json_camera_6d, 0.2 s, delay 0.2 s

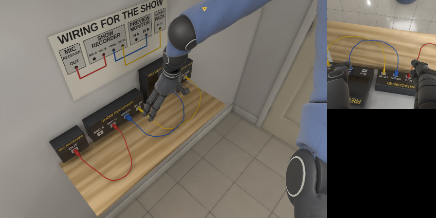R 2 -29 899, -13 52 84, -67 58 -46, 152, tips 0 -92 177, 15 90 178, -15 91 178. Base. Camera 850, 0 -69 -72
{"arm": {"position": [0.002, -0.029, 0.899], "rotation": [0.731, 0.625, -0.273, -0.670, 0.581, -0.463], "gripper": 0.152, "thumb": [0.000, -0.092, 0.177], "index": [0.015, 0.090, 0.178], "middle": [-0.015, 0.091, 0.178]}, "base": [0.000, 0.000, 0.000]}

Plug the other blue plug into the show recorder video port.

{"arm": {"position": [0.062, -0.052, 0.893], "rotation": [0.732, 0.622, -0.278, -0.670, 0.584, -0.458], "gripper": 0.152, "thumb": [0.000, -0.093, 0.176], "index": [0.015, 0.090, 0.178], "middle": [-0.015, 0.091, 0.178]}, "base": [0.000, 0.000, 0.000]}
